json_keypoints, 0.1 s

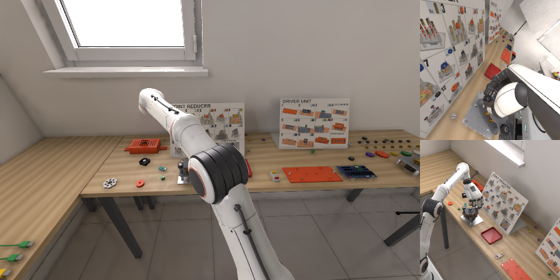R 639 214 114, 1 1 -100, 2 -100 -1, 13, tips 21 50 176, 34 86 177, 8 85 177, -14 59 81, -31 59 73. Base. Camera 31 154 585, 83 -4 -56, -5 -100 0
{"arm": {"points": [637.5, 213.4, 233.7, 638.8, 230.8, 113.8, 639.4, 197.4, 113.7], "thumb": [20.9, 50.5, 176.4], "index": [34.0, 85.8, 177.3], "middle": [8.2, 84.7, 176.9], "ring": [-13.7, 58.6, 80.7], "little": [-30.8, 59.3, 73.0]}, "base": [0.0, 0.0, 0.000]}

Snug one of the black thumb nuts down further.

{"arm": {"points": [639.2, 212.2, 232.0, 640.9, 222.2, 112.0, 638.2, 202.0, 112.0], "thumb": [24.3, 80.2, 164.8], "index": [31.2, 72.8, 173.4], "middle": [7.9, 73.8, 172.1], "ring": [-14.3, 59.6, 79.9], "little": [-30.3, 59.2, 72.9]}, "base": [0.0, -0.1, 0.000]}
